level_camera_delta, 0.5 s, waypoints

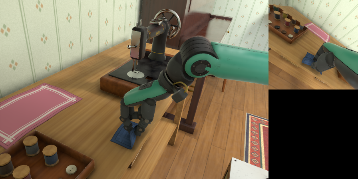R 42 394 451, 5 100 -3, -91 6 41, 0, tips 21 58 152, 23 78 154, 9 55 79. Camera 424, 4 50 87, 100 -8 0

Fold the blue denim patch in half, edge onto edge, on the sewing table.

R472499513481500463501t501510496i501489497m500500500
